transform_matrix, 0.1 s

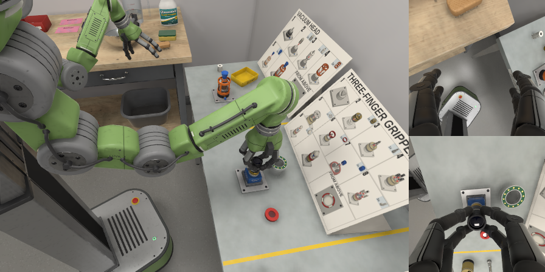R 501 -355 104, -1 -2 -100, 89 -46 0, 11, tips 19 -14 145, 18 13 145, -18 12 146, -18 -12 146. L 458 353 138, 35 -3 -94, 59 -77 25, 126, tips 18 74 147, 18 -74 147, -18 -74 147, -18 74 147. Base. Camera 152 -595 690, 36 54 -76, 83 -56 0
right matrix: 0.463 0.886 -0.014 0.501 0.886 -0.463 -0.018 -0.355 -0.023 -0.004 -1.000 0.104; gripper: 0.011; thumb: 0.019 -0.014 0.145; index: 0.018 0.013 0.145; middle: -0.018 0.012 0.146; ring: -0.018 -0.012 0.146
left matrix: 0.724 0.594 0.349 0.458 0.642 -0.766 -0.029 0.353 0.250 0.246 -0.937 0.138; gripper: 0.126; thumb: 0.018 0.074 0.147; index: 0.018 -0.074 0.147; middle: -0.018 -0.074 0.147; ring: -0.018 0.074 0.147
base: 0.000 0.000 0.000

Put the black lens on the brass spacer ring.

right matrix: 0.392 0.920 -0.005 0.501 0.920 -0.392 -0.011 -0.355 -0.012 0.000 -1.000 0.106; gripper: 0.014; thumb: 0.019 -0.016 0.145; index: 0.018 0.015 0.145; middle: -0.018 0.014 0.146; ring: -0.018 -0.014 0.146
left matrix: 0.724 0.594 0.349 0.458 0.642 -0.766 -0.029 0.353 0.250 0.245 -0.937 0.138
